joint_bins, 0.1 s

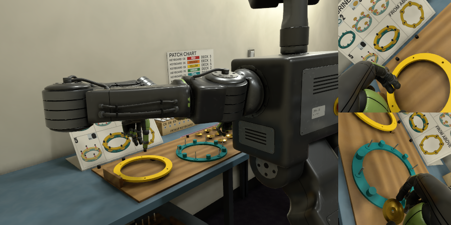R joints 95 60 -111 123 71 -39 18, 411 -151 66, 0 -1 -100, 61 79 -1, 23, tips 16 20 107, 17 73 108, 6 44 66, -10 42 59, -22 41 53. L joints 103 77 -104 137 57 -70 67, 402 267 141, 0 0 -100, -100 0 0, 37, tips 15 -21 124, 24 -73 125, 7 -73 125, -10 -40 66, -21 -39 60. Torso joints 398. Base. Camera -398 610 439, 84 -49 -22, -51 -86 -7

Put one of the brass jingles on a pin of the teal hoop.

122 117 133 134 108 119 156 22 128 128 128 128 128 128 128 128 128 128 128 128 128 128 128 126 128 129 128 127 128 128 100 128 128 128 128 128 128 128 128 128 128 128 128 128 128 128 129 128 128 128
